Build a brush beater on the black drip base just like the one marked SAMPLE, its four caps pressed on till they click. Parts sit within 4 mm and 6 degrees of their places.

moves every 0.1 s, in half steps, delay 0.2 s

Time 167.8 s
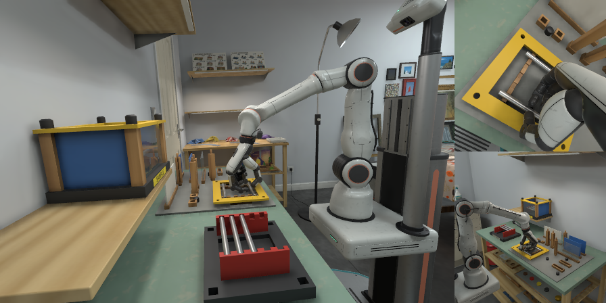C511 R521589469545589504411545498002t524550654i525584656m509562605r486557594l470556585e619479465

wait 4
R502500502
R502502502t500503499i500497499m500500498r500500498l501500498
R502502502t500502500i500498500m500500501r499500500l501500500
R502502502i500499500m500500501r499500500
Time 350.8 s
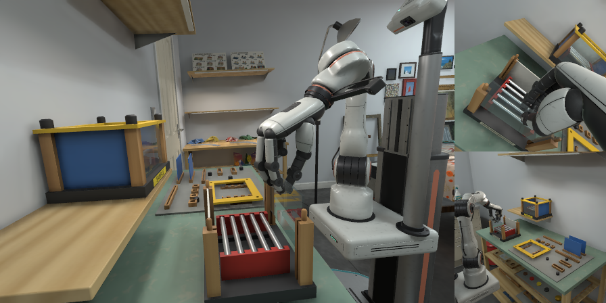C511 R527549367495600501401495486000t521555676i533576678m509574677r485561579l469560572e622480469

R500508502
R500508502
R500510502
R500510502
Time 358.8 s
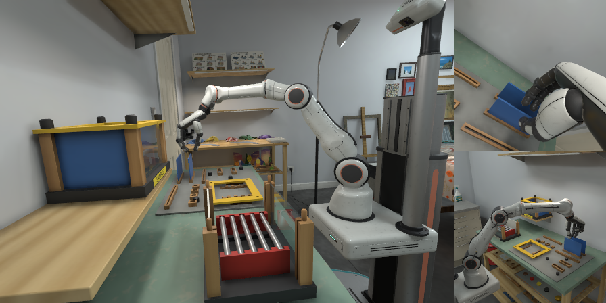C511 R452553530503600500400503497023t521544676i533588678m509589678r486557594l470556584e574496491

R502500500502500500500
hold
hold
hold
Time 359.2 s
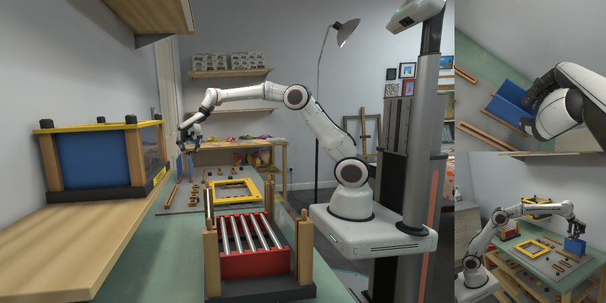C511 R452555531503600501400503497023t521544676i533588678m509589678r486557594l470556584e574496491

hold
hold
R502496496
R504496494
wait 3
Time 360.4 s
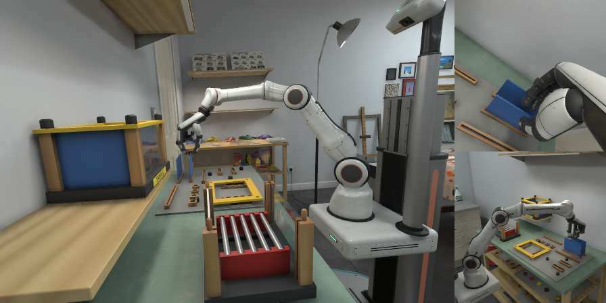C511 R451555530503600501400503497023t521544676i533588678m509589678r486557594l470556584e574496491

R498510498
R502510500
R502508500
R502508500
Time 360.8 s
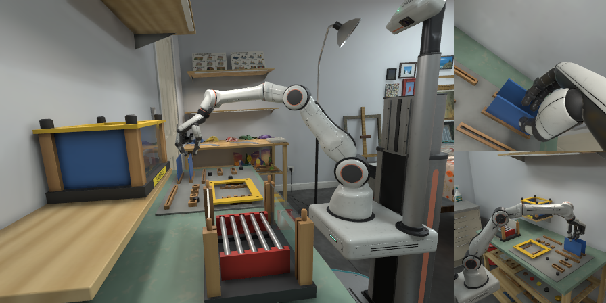C511 R450558530503600501400503497023t521544676i533588678m509589678r486557594l470556584e574496491

R502510500
R502510500
R502508498
R502508498
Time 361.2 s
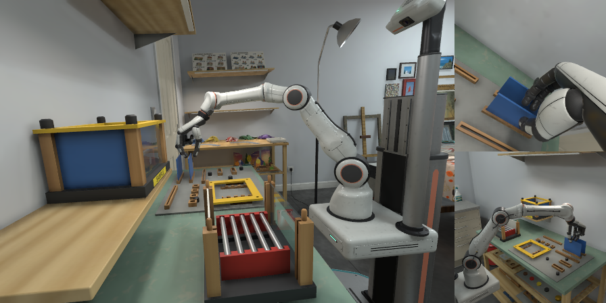C511 R450560530503600501400503497023t521544676i533588678m509589678r486557594l470556584e574496491

R502508498
R504510500
R504510500
R502508500
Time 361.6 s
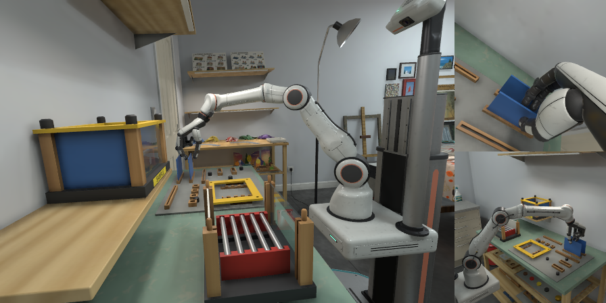C511 R450562530503600501400503497023t521544676i533588678m509589678r486557594l470556584e574496491

R502506500
R502506498
hold
hold
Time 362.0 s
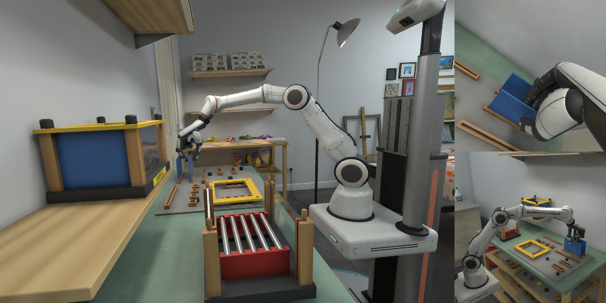C511 R451564530503600501400503497023t521544676i533588678m509589678r486557594l470556584e574496491

hold
Rt500501500i500498500m500498500
Rt500504500i500496500m500495500
Ri500496500
Rt500504500i500495500m500495500
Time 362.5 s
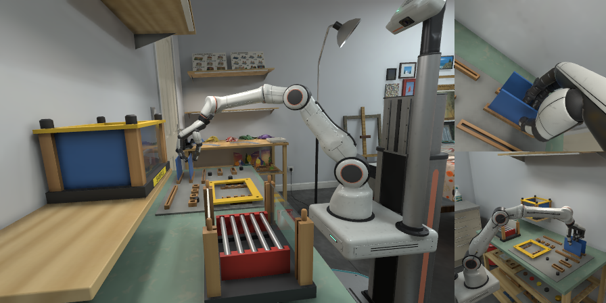C511 R450565530503600501400503497021t521545676i533587678m509587678r486557594l470556584e574496491

Rt500503500i500495500m500495500
Rt500503500i500495500m500495500
Rt500503500i500495500m500495500
Rt500504500i500495500m500495500
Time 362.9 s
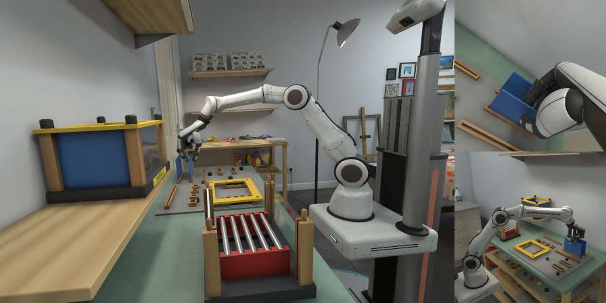C511 R450565530503600501400503497009t522550676i533581678m509581678r486557594l470556584e574496491

Ri500495500m500495500
Rt499501500
R502498500t500506498i499497498m499498498r500501499l500500499
Rt501514495i498495497m499495496r500500496l500500496
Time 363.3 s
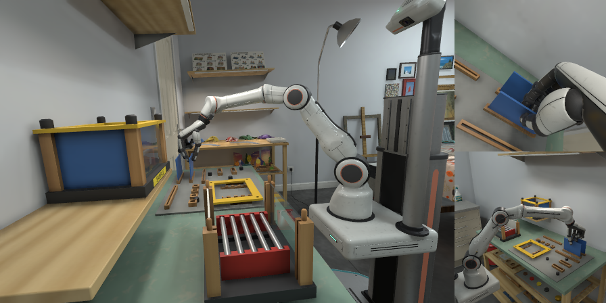C511 R450565530503600501400503497001t522552677i534575679m509575678r486557594l470556584e574496491

Rt502520493i498492497m499492496r500500496l501501496
Ri498492497m499492496r500500496l501501496
Ri498491497m499491496r500500496l501501497
Rr500501496l501501497
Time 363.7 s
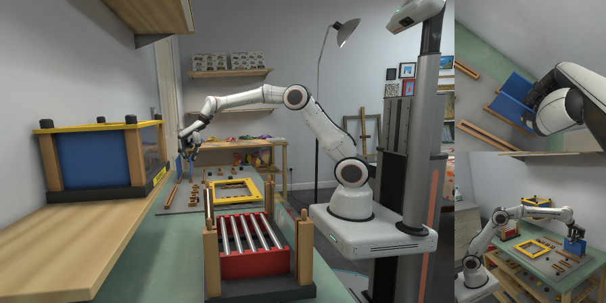C511 R450565530503600501400503497000t522555676i533575678m509575677r486557590l470556581e574496491

Rr500501496l500501497
hold
R502496498r500501496l500501497
R502494498
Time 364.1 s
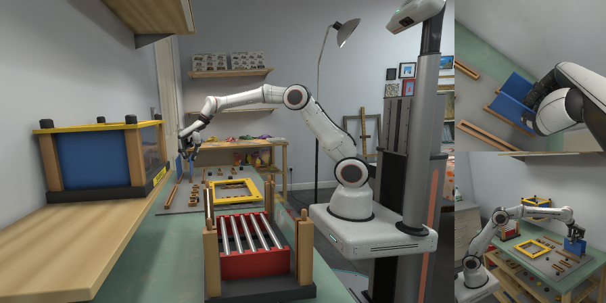C511 R450565530503600501400503497000t521554676i533574678m509575677r486558585l470558576e574496491

R502490500r500501497l500501497
R502488500r500502498
R502486500
R502484498
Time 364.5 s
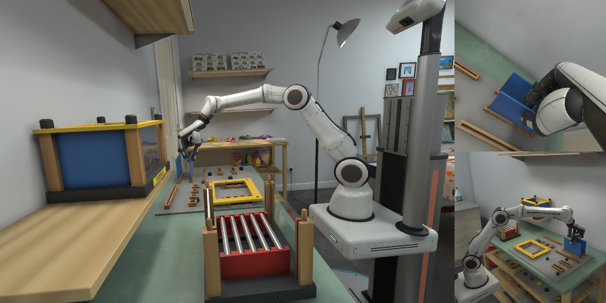C511 R450564530503600501400503497000t521554676i533574678m509575677r486559581l469559573e574496491

R502482498r499502499
R502480500502502500500
R502480500
R502480498500500500500
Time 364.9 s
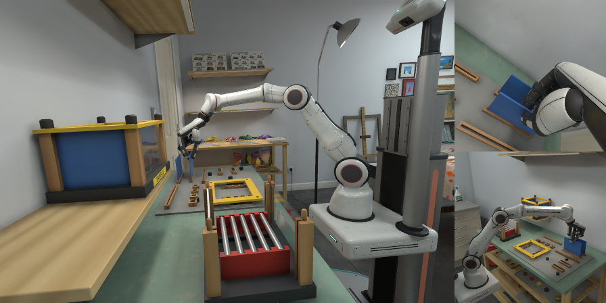C511 R450561530503600501400503497000t521554676i533575678m509575677r486560580l469559572e574496491

R502486498
hold
R502498500
hold
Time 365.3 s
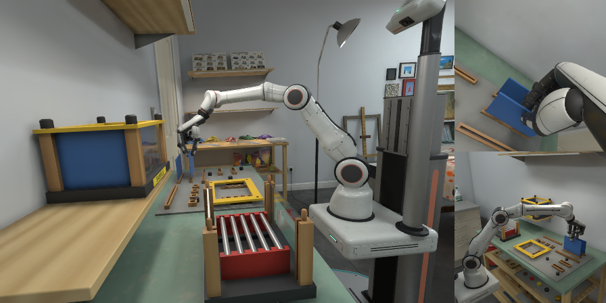C511 R450558530503600501400503498000t522555676i533575678m509575677r486561580l469559572e574496490

R504496500
R508486495
R513472489
R522456478
